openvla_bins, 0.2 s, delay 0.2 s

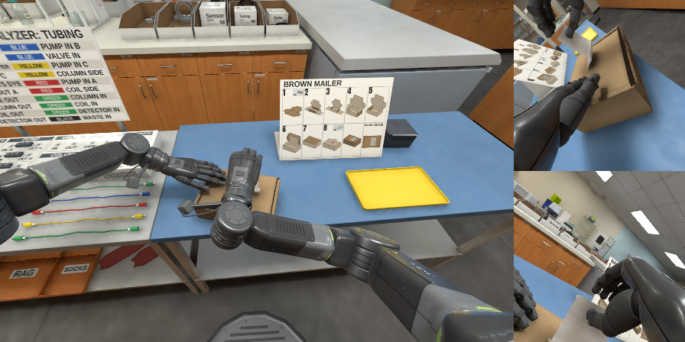R -40 -11 583, 8 -4 100, 8 -100 -5, 24, tips 15 26 124, 22 65 126, 4 65 125, -13 65 122, -27 67 109. L -200 61 691, 17 65 74, -98 17 8, 30, tips 55 -104 75, 27 -144 97, 4 -153 102, -18 -145 98, -40 -123 85. Base. Head -3 46. Camera 1398, 0 -67 -74

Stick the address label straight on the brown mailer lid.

128 126 125 132 128 128 61 128 128 128 128 128 128 128 128 128 128 128 128 128 128 128 128 128 128 128 128 128 77 128 128 128 128 128 128 128 128 128 128 128 128 128 128 128 128 128 128 128 128
